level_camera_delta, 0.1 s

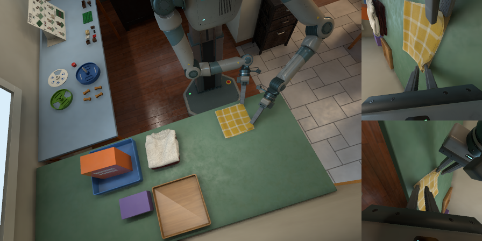R 213 1210 608, -11 60 -79, -8 -80 -60, 18. L 261 1210 465, -50 63 -59, 41 78 48, 18. Base. Camera 1244, -15 91 38, 99 16 0

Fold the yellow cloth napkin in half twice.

R505499513500495500500 L509498509500500500500 B500500500
